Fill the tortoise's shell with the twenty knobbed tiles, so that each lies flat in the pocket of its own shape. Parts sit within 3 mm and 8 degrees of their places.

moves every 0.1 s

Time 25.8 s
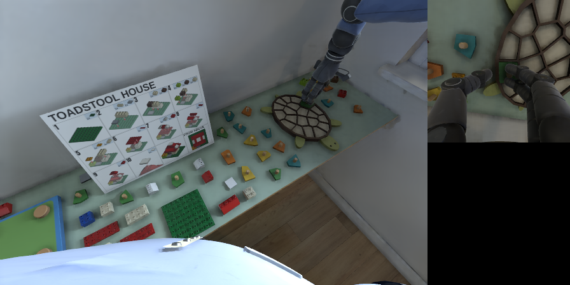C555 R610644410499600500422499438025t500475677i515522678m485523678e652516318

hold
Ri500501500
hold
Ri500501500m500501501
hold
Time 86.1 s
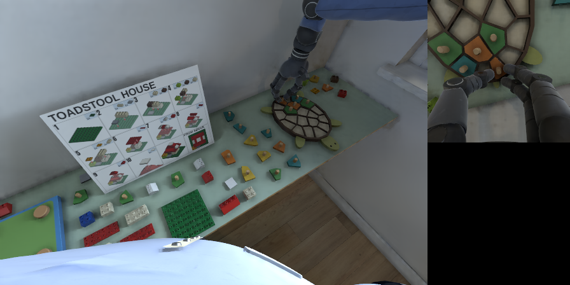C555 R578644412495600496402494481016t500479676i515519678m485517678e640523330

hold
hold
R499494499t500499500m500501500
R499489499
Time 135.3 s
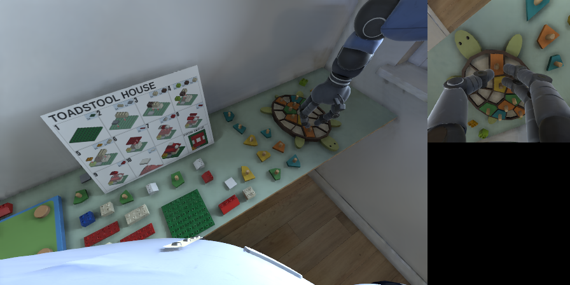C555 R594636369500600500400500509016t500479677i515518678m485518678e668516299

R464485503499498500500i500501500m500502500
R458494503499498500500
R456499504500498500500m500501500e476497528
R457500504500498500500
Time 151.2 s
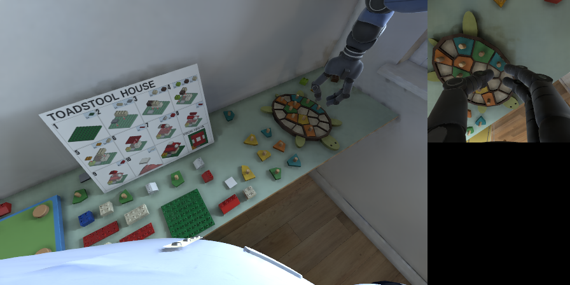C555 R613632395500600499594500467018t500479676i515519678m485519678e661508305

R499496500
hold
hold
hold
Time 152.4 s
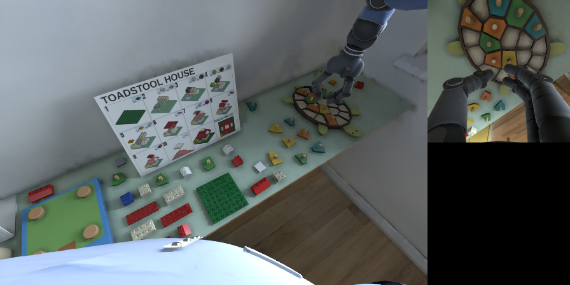C555 R613631395500600499594499467018t500479676i515519678m485519678e663507306

R501501500 B470533500
B479523500
B489512500
hold
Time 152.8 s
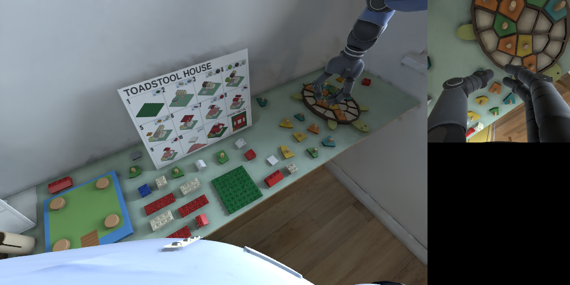C555 R614631396500600499594499467018t500479676i515519678m485519678e662508306

hold
hold
hold
hold
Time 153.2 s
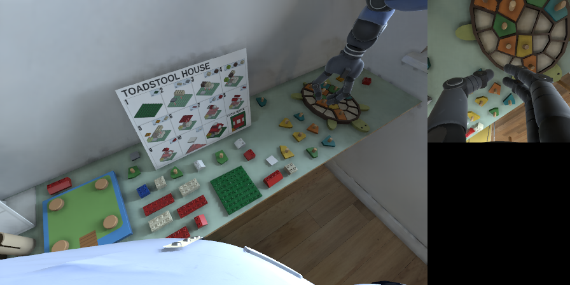C555 R613631395500600499594500467018t500479676i515519678m485519678e660507305

hold
hold
R495499497
R489498493
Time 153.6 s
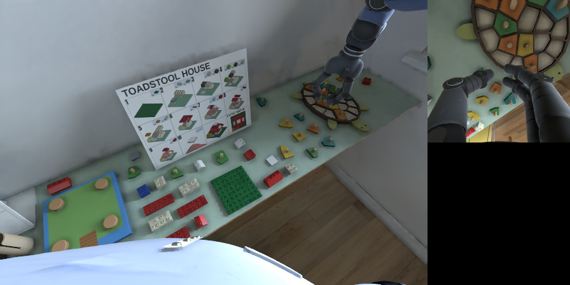C555 R612631394500600499594500467018t500479676i515519678m485519678e660507305

R483498489
R478498487
R470498482500499500500
R464499478500498500500
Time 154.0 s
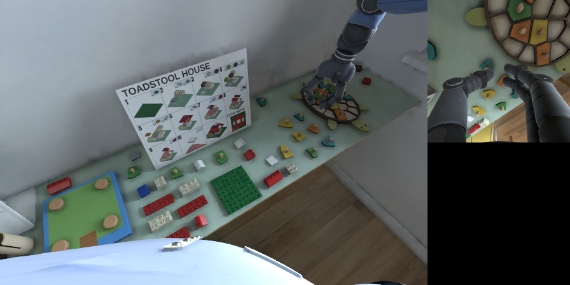C555 R601631388500600499595499468018t500479676i515519678m485519678e660507305

R461499476500497500500
R460498475500497500500e493497507
R459498475499497500500
R458498476499497501500
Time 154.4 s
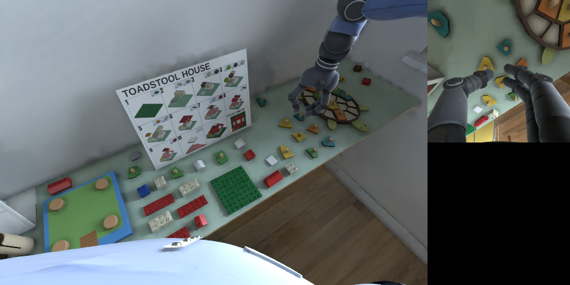C555 R584631378501600499596499472018t500479676i515519678m485519678e657505308

R459499477500497501500
R460499476500497501500e489498511
R459498475499497501500
R459498476499497500500
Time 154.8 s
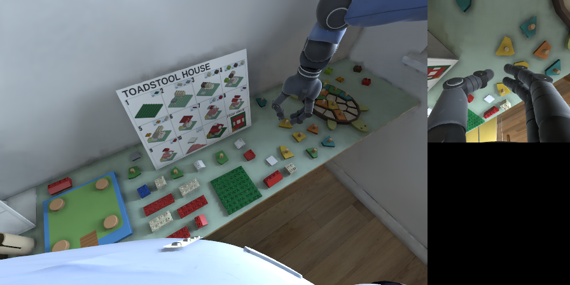C555 R567631368500600499597499476018t500479676i515519678m485519678e652504313

R459499476499496500500
R459499476500496501500
R459499475500497501500e481498515
R459498476499497500500
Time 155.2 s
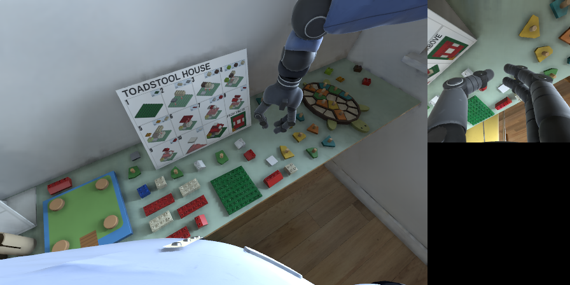C555 R550631358501600500598499481018t500479676i515519678m485519678e643502320

R458498477499496500500
R458499478500496501500
R458500479500497501500e473499519
R459500479499497500500
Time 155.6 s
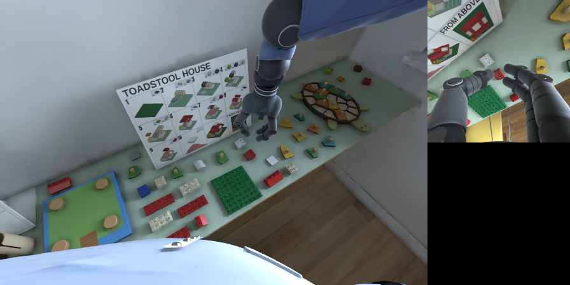C555 R533631349501600499599499486018t500479676i515519678m485519678e631501329

R457499479499496500500
R457499479500496501500
R457499480500497501500
R457500480500497501500e462499518
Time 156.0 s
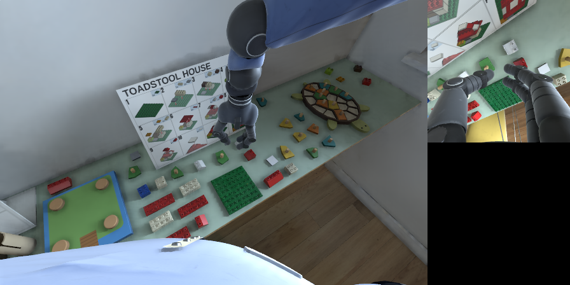C555 R515631340501600499600499491018t500479676i515519678m485519678e615500339

R457500479500496500500
R457500479500496500500
R458500479499497500500
R458499480499497501500
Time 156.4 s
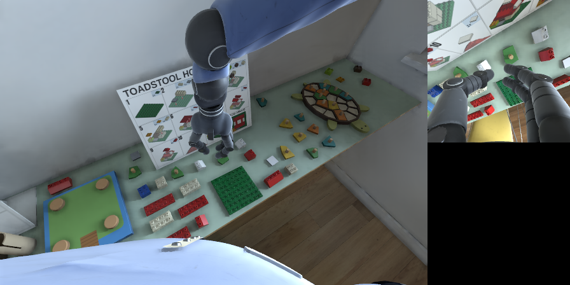C555 R497632332501600499600499497018t500479676i515519678m485519678e595499346

R457500481500497501500e458502511
R456501482500497501500
R456501483500497500500
R457501485
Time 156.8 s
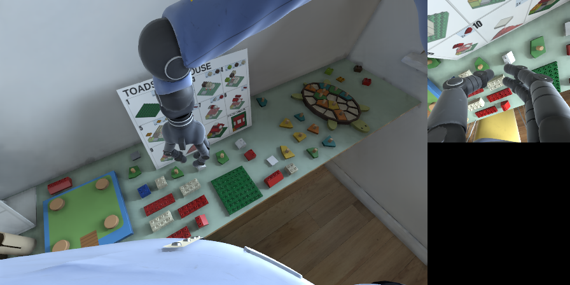C555 R479632325501600499600499501018t500479676i515519678m485519678e575500351

R463506488500498501500
R471510491500498501500
R483512493
R491512495e489508503
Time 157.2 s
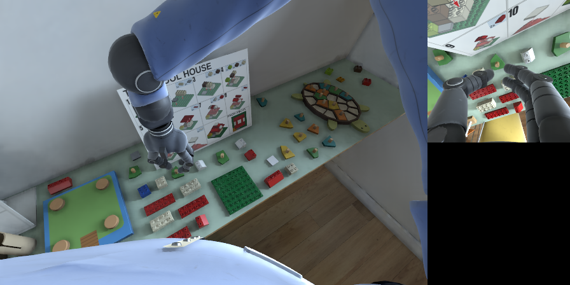C555 R469637321501600499600499503018t500479676i515519678m485519678e561504353

R496510497
R498507499
R499504500
R500502500
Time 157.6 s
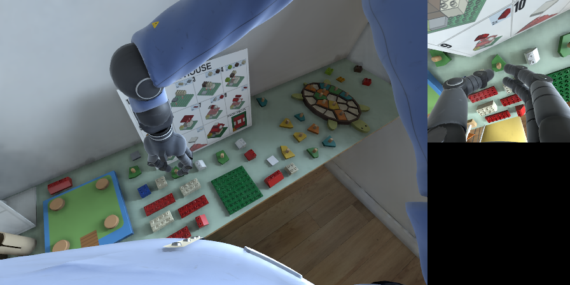C555 R468640321500600499600500503018t500479676i515519678m485519678e559506354

R500501499
hold
hold
hold
R499502499
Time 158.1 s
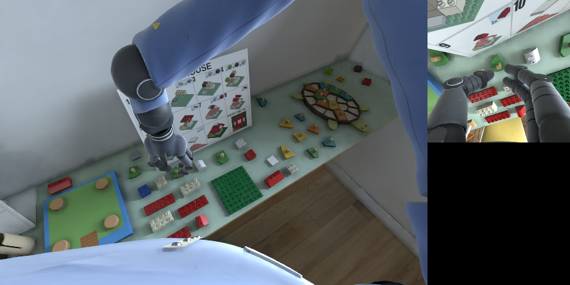C555 R468640321500600499600500503018t500479676i515519678m485519678e559506354

R499506499
R499509499
R499510499
R499509499
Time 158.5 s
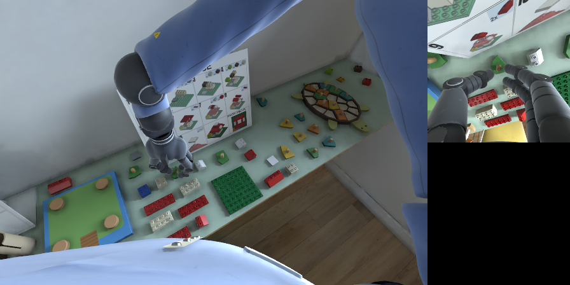C555 R468644321500600499600500503018t500479676i515519678m485519678e558509355

R499508499
R499506499
R500504499
R500501499
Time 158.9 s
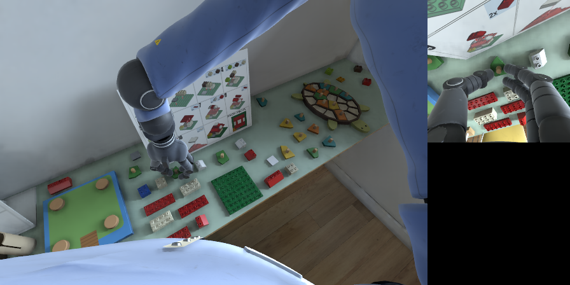C555 R468647321500600499600500503018t500479676i515519678m485519678e557511356

hold
R499499499t500503500i500496500m500496500
Rt500504500i500495500m500495500
Rt500504500m500495500
Rt500504500i500495500m500495500
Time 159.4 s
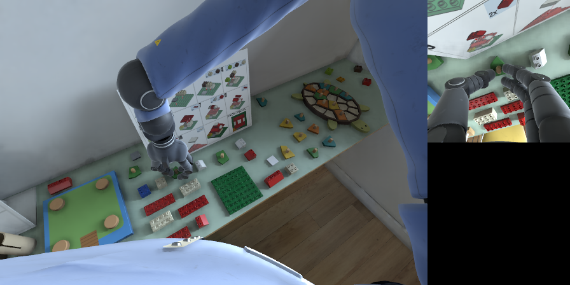C555 R468647321500600499600500503010t500482676i515515678m485515678e557511356

Rt500504500i500495500m500495500
Rt500504500i500495500m500495500
Rt500499500i500500499m500495500
Rt500501499i500498499m500499499
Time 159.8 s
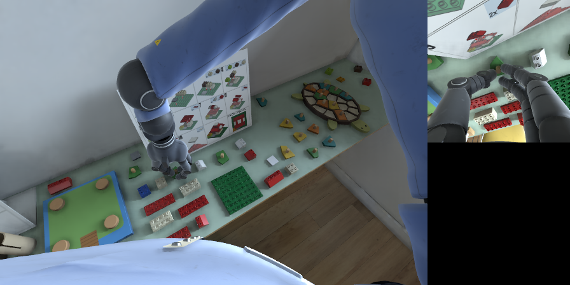C555 R468647321500600499600500503004t500484677i515513679m485510678e557511356

Rt500504498i500496498m500498498
Rt500508497i500493498m500497498
hold
hold
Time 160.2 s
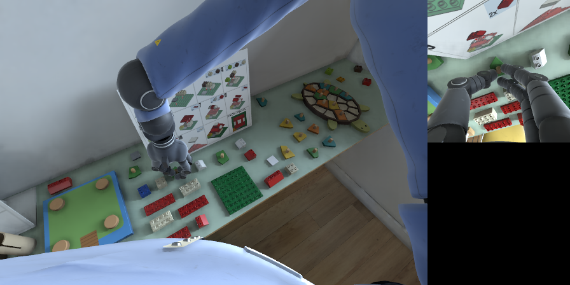C555 R468647321500600499600500503001t500487676i515513678m485507676e557511356

Ri500492497
hold
Rm500499500
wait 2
R499495499
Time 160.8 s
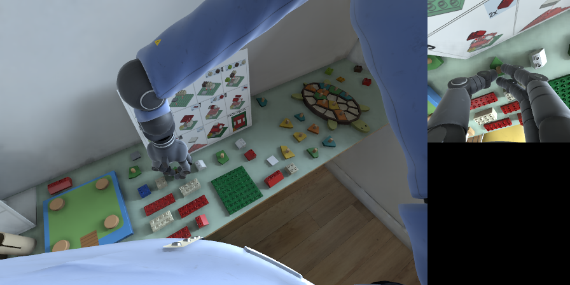C555 R468647321500600499600500503000t500487676i515513678m485505676e557511356

R499489499
R500481499
R501476500
R509472503500502500500
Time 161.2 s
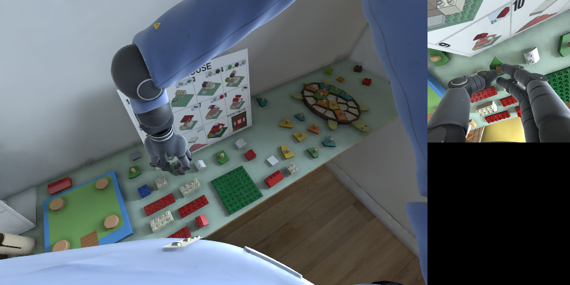C555 R469638321500600499600500503000t500487676i515513678m485505676e559506354

R519471506500503500500
R531480509500504500500e539483491
R539491511500504499500
R541497514500504499500
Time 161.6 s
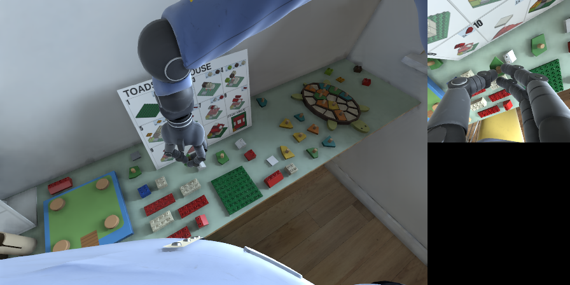C555 R483632326500600500600500497000t500487675i515513678m485505676e574499351

R542499515499505500500
R542498516500505500500
R541498517500505499500
R540498517500505499500
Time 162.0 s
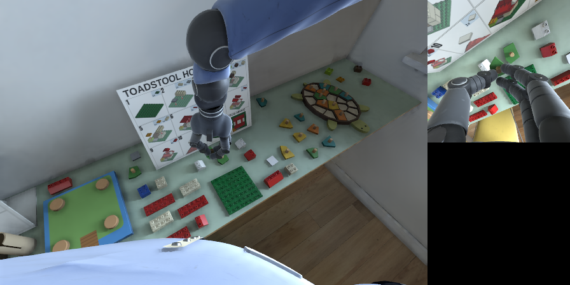C555 R501632333500600499599500489000t500487675i515513678m485505676e596500346

R539499518500505499500e544500484
R540499518500505499500
R540499517500506499500
R541499517500506499500
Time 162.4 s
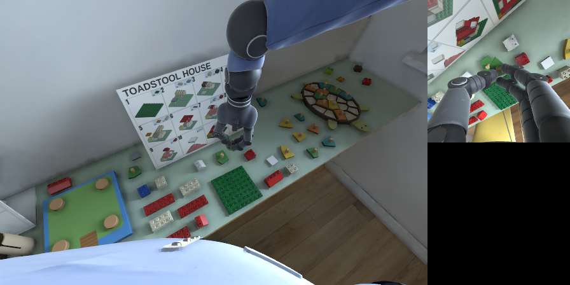C555 R519631340500600498598500481000t500487675i515513678m485505676e615500339

R541499517501506499500e541502479
R540499518501506499500
R540499518500506499500
R540498518500506500500e536503477
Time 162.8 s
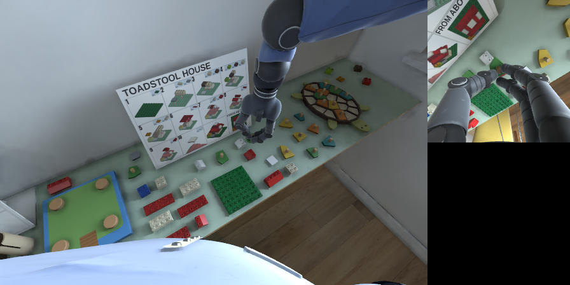C555 R536631348500600498596500473000t500487675i515513678m485505676e631502330

R541498518501506500500
R541498517501506499500
R541499518500506499500
R540498519500506499500
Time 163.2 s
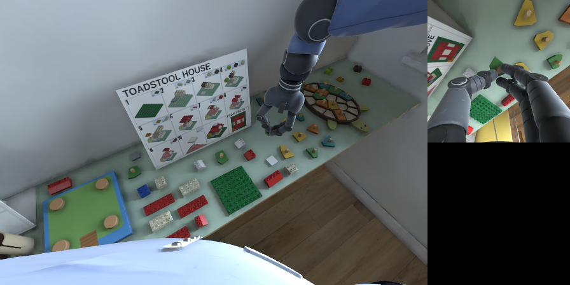C555 R555631357499600499593500464000t500487675i515513678m485505676e645504319

R540499519500507499500e524504478
R540499520501507499500
R539498521501506499500
R540498520500506499500
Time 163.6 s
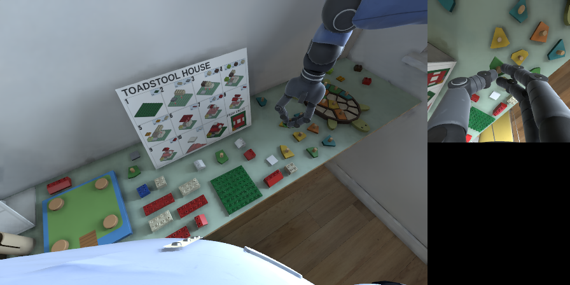C555 R572630365500600499589500455000t500487675i515513678m485505676e655505310

R540499519500506499500e517505484
R540500519501506499500
R539499519501506499500
R538499519500506499500
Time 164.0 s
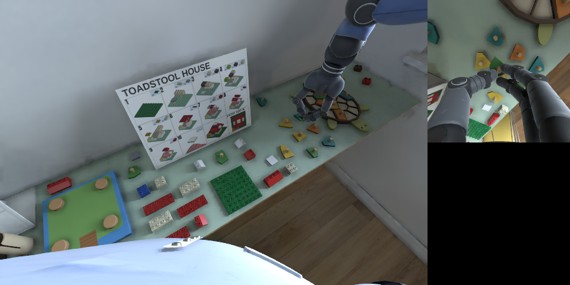C555 R590631374500600499585500447000t500487675i515513678m485505676e662507303

R539498519500506499500e510504489
R540498519501506499500
R540498519501506499500t500504499i500491497
R539498519501506499500e507504494
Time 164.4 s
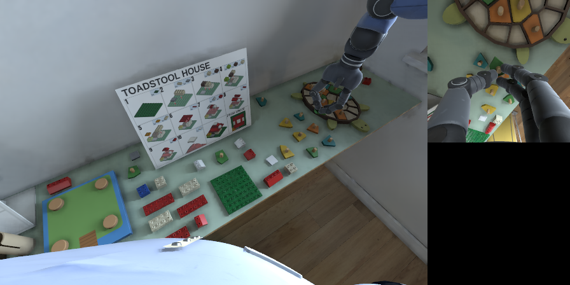C555 R607631382500600499580499440000t500486676i515512678m485505676e665509299

R539498519501506499500
R539498519500505499500
R540499519500505499500t500506498m500499500
R540498520501505499500
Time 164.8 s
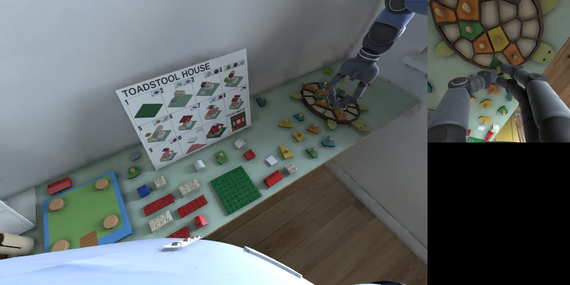C555 R625631391500600498575499434000t500486676i515512678m485505676e667511297

R540498519501505499500e501504501
R540498519501505499500
R539498519501505499500
R538501519500504499500
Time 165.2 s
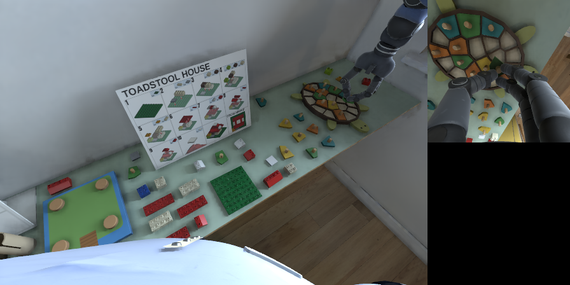C555 R643632399499600499570499429000t500487676i515512678m485504676e668512298

R537503519500503499500
R528509514501503499500
R517515508501503499500e498511508
R508516503
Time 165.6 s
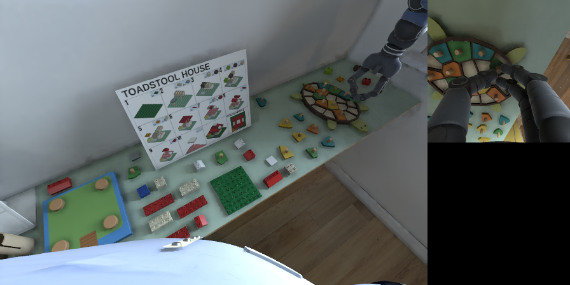C555 R654637405500600498567499426000t500487676i515512678m485504676e666516301

R502512501
R499509499
R499506499
R499503499
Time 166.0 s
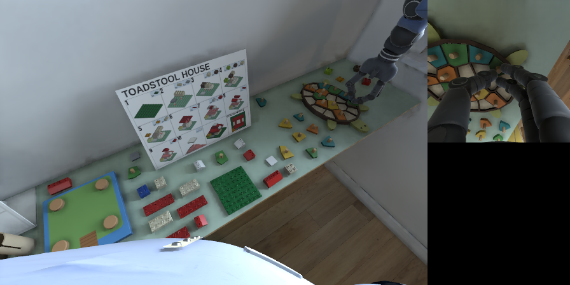C555 R654641405500600499567499426000t500487676i515512678m485504676e666518302

R499502499
hold
hold
Rt500505498i500490496
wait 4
R498497498
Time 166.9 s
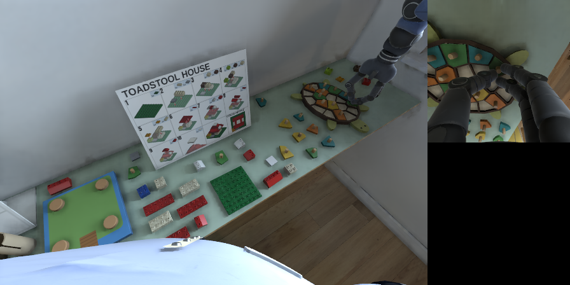C555 R654642405500600499567499426000t500487676i515512678m485504676e666519302

hold
hold
hold
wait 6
R499499499500498498500
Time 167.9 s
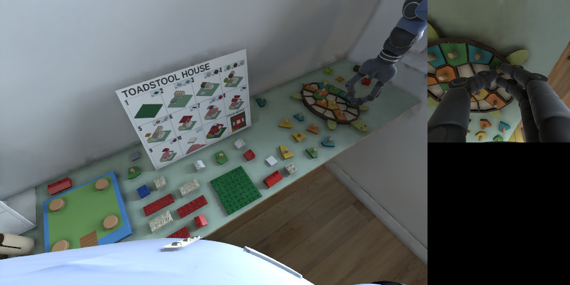C555 R654642404500600499567499426000t500487676i515512678m485504676e667519302

R499499498500497496500
R498499498500498496500
R498499499500499497500
R499499499500499498500
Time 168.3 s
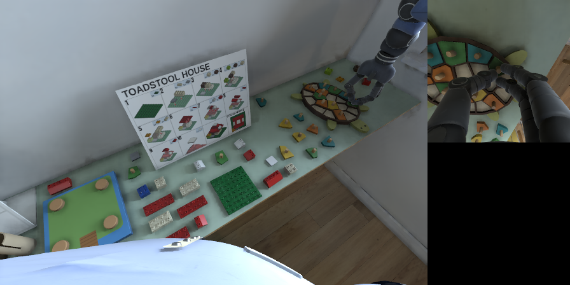C555 R654642404505600499569496428000t500487676i515512678m485504676e666518303

R499499499
R498500499
hold
R498500499
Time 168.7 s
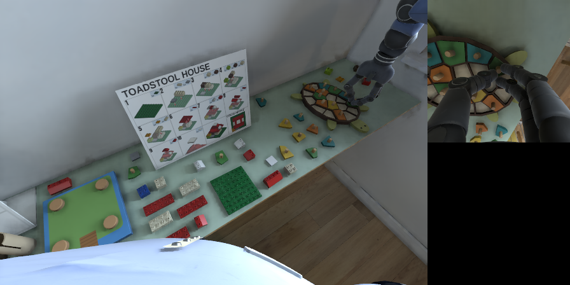C555 R654643404506600499569495428000t500487676i515512678m485504676e665518303

hold
R499500499
R499500499
R499500499
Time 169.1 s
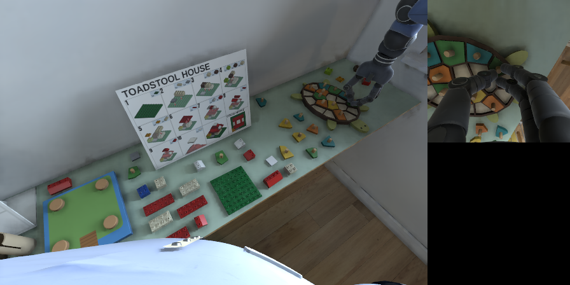C555 R654643404506600499569495428000t500487676i515512678m485504676e665518303

hold
R499499499
R499500499
hold
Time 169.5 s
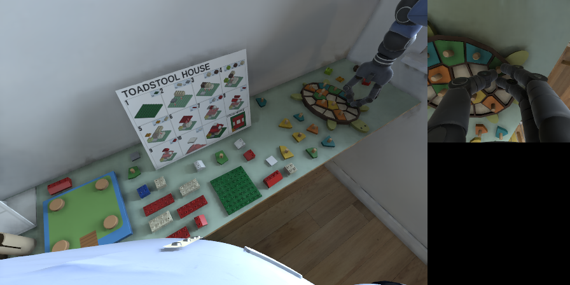C555 R654644404506600499569495428000t500487676i515512678m485504676e666519303

R499500500
hold
R499498499
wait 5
Rt500503499i500492497
Rt500501500i500497499
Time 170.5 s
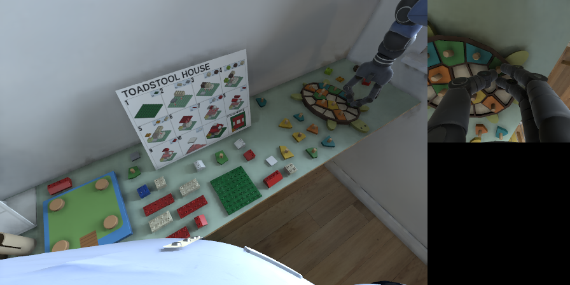C555 R654644404506600499569495428000t500487676i515512678m485504676e666519303

Rt500499500i500501500m500501500
Rt500498500i500502500m500503500
R498499499t500497500i500503500m500504500
Rt500496500i500504500m500505500
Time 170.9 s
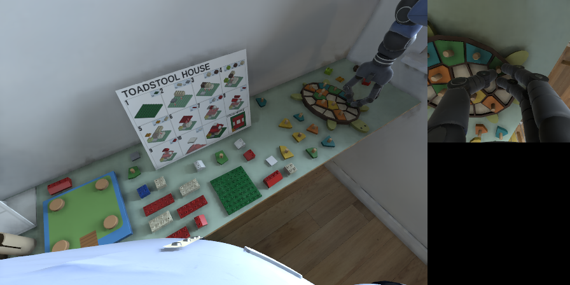C555 R654644404506600499569495428003t500485676i515515679m485506676e666519303

Rt500492500i500506499m500511501
Rt500491501i500504500m500511502
Ri500502500
Rt500500501
